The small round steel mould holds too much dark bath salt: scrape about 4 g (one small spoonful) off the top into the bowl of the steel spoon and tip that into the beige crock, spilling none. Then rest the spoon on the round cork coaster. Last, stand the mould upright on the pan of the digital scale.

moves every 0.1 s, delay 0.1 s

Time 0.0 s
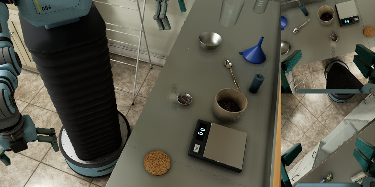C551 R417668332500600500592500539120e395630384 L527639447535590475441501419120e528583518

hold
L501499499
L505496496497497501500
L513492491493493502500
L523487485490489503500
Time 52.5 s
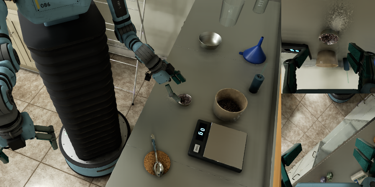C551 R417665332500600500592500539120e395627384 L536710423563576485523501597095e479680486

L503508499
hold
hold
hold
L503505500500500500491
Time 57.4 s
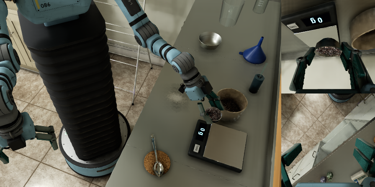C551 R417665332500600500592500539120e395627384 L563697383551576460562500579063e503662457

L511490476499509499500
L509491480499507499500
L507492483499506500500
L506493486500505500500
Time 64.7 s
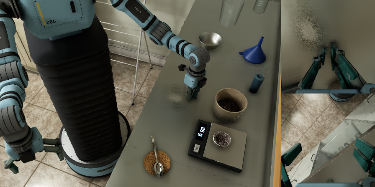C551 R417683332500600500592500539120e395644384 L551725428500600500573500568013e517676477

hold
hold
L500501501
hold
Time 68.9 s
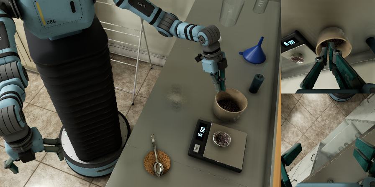C551 R417683332500600500592500539120e395644384 L576697415531591472573497568003e525666479

L522508487498499496500
L518512490498499497500
L514515492
L511517494
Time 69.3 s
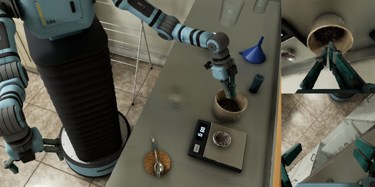C551 R417683332500600500592500539120e395644384 L585702410534589469572496569003e525664471

L508517495
L505516496
L503514497
L502511498
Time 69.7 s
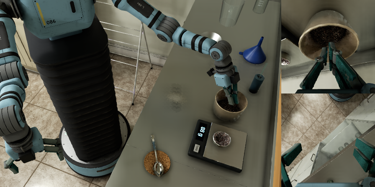C551 R417683332500600500592500539120e395644384 L588709408534589469572496569003e524663466

L501508499
L500505500
L500502500
hold
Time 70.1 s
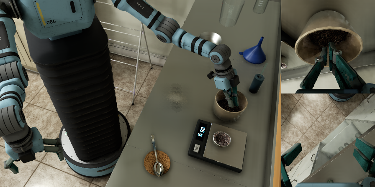C551 R417683332500600500592500539120e395644384 L589712407535588469572496569003e523662464

hold
hold
L500500500500500500517
hold
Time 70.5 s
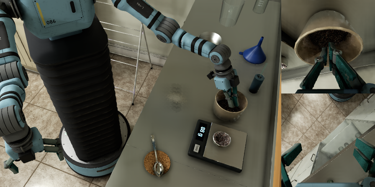C551 R417683332500600500592500539120e395644384 L589713407535588469572495569003e523662464

hold
hold
L499498500
L498492501
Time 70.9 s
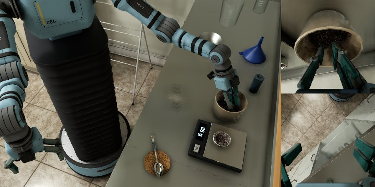C551 R417683332500600500592500539120e395644384 L589712407535588469572495569020e523662464

L498486502
L497480503
L495475504500500500540
L493472506
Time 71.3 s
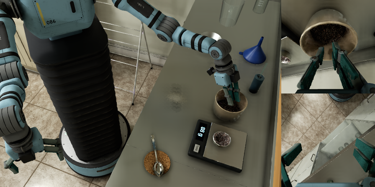C551 R417683332500600500592500539120e395644384 L588705408536588469572495569020e524663466

L490471508
L486472511
L482473514500500501540
L479475517500501501540
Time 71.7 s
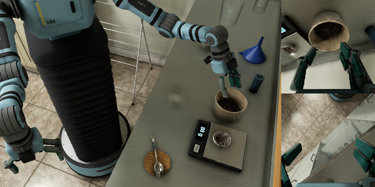C551 R417683332500600500592500539120e395644384 L582693412536588469572495569062e526663473

L477477518501501501540
L476480518501500502536
L477485517
L480488515
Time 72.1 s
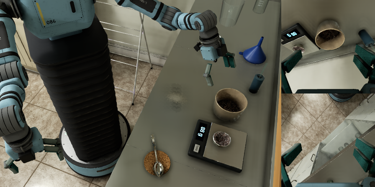C551 R417683332500600500592500539120e395644384 L572683420537588469572495570120e529662484

L485491512
L493496506
L498499502
hold
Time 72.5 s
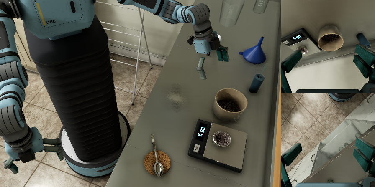C551 R417683332500600500592500539120e395644384 L567680424536588469572495569120e531659491

hold
L500500500500501500500
hold
hold
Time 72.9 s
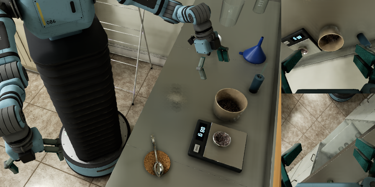C551 R417683332500600500592500539120e395644384 L567680424535588469573495569120e531659491

hold
hold
hold
hold
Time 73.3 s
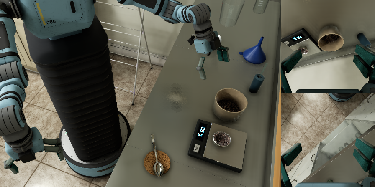C551 R417683332500600500592500539120e395644384 L567680424535588469573495569120e531659492

hold
hold
hold
hold
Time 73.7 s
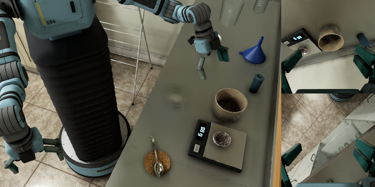C551 R417683332500600500592500539120e395644384 L567680424535588469573495569120e531659492

done
